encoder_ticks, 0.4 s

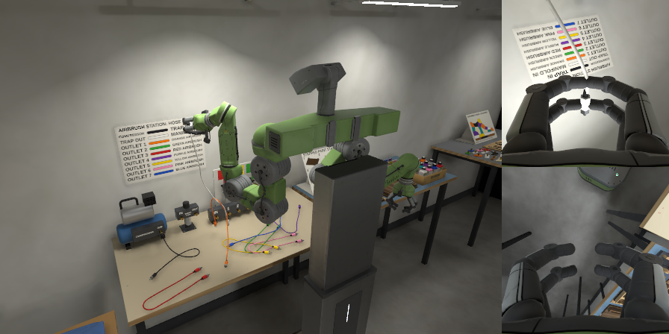R joints 102 -43 88 70 113 156 -14, 15 -512 199, 0 0 -100, 91 41 0, 25, tips 19 -21 131, 18 21 131, -18 21 131, -18 -21 131. L joints 22 -1 89 90 57 -144 -55, 493 361 637, 86 34 -38, -21 92 34, 0, tips 19 6 129, 18 -4 129, -18 -11 128, -18 11 129. Torso joints 840. Base. Camera -760 723 982, 81 -43 -39, -48 -88 -3
3208,1562,3052,2848,3331,3828,1893,25,19,-21,131,18,21,131,-18,21,131,-18,-21,131,2295,2039,3060,3075,2694,414,1425,0,19,6,129,18,-4,129,-18,-11,128,-18,11,129,840,0,0,2048

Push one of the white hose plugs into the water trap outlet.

3208,1562,3051,2848,3331,3828,1894,25,19,-21,130,18,21,130,-18,21,131,-18,-20,131,2298,2099,3039,3066,2759,335,1487,0,18,-8,118,18,19,110,-18,12,113,-18,-13,111,840,0,0,2048
